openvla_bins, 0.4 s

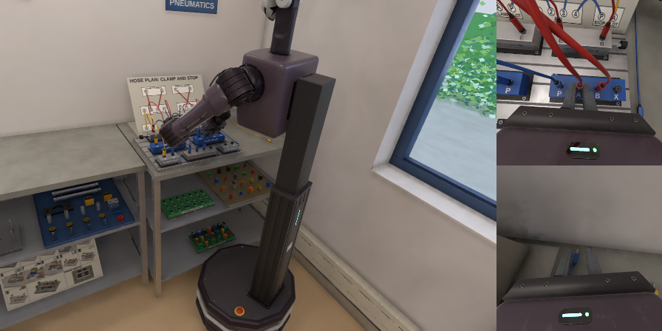R -254 -356 1956, -69 14 71, 66 -31 69, 25. L -209 -165 1597, -45 39 80, 82 -19 55, 12. Base. Camera 1612, 14 -85 -51

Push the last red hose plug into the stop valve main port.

128 128 128 128 128 128 59 128 128 128 129 126 128 64 128 128 128
